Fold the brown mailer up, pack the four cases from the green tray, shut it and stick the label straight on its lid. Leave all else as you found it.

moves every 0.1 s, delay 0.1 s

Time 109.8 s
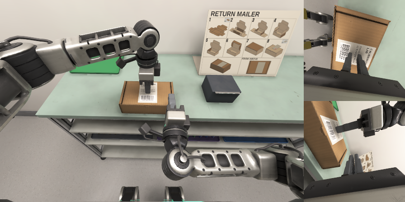C551 R520579323504504600500400504004e589585268 L495592338500600501503499600016e430539307 E500552

R553494515e550463486 L500503499
R553494515e546459483 L500495496
R549494515 L500489490
R530496509 L500490481
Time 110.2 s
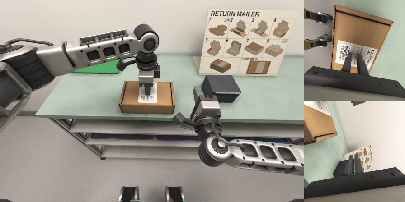C551 R543577329504504600500400504004e611569262 L495593337500600500503500600016e430539306 E500552

R511498502 L499499476
R501500500 L499509484
L500514494
L500509499
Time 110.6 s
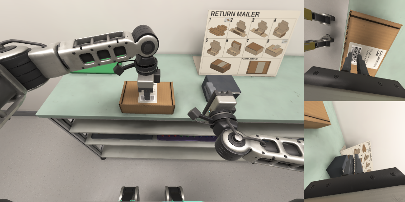C551 R551575332504504600500400504004e617562258 L495592330500600500503500600016e427540306 E500552

L500503500
hold
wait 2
R500500500500500500540 L500490500
R500500500500500500540 L498477500
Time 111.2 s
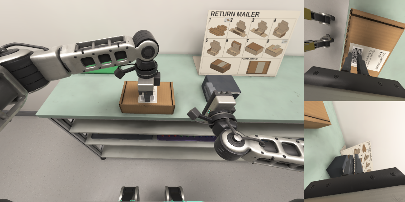C551 R550576332504504600500400504004e617562258 L495594329500600500503500600016e427541306 E500552

R500500500500500500540 L488466502
R500500500500500500526 L475464503499500500540e479479497
L461474505499500500540
L451487506500500500540
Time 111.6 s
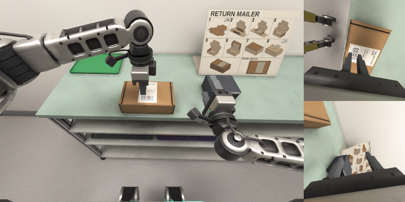C551 R550576332504504600500400504071e617562258 L490581330500600500502500600025e422535305 E500552

L447494506500500500515
L447495506
L447495506
L447495506
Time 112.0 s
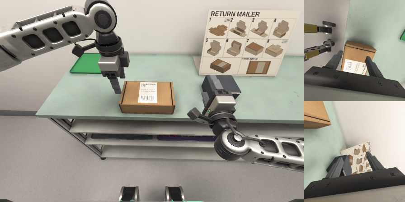C551 R550576332504504600500400504071e617562258 L468577333500600500503500600070e406533298 E500552

L447495506
L450495505e474495477
L469497503e485495486
L490499501e496498496
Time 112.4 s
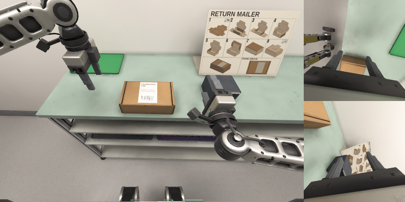C551 R550576332504504600500400504071e617562258 L445575335501600500503500600070e392532288 E500552

L500500501e500500500
R500500500 Le501500501
hold
hold
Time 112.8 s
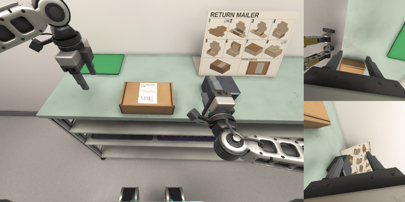C551 R550577332504504600500400504071e617562258 L443575335500600500503500600070e391532286 E500552

hold
hold
hold
hold
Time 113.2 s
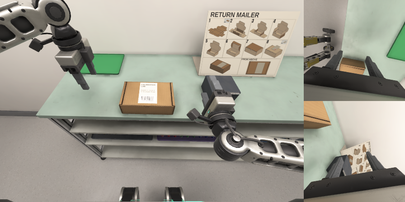C551 R550576332504504600500400504071e617562258 L443575335500600500503500600070e391532286 E500552

hold
hold
hold
hold
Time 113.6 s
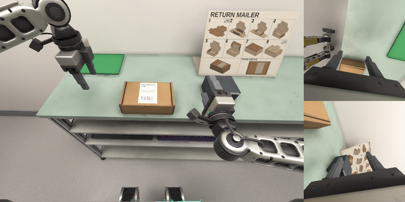C551 R550576332504504600500400504071e617562258 L443575335500600500503500600070e391532286 E500552

done
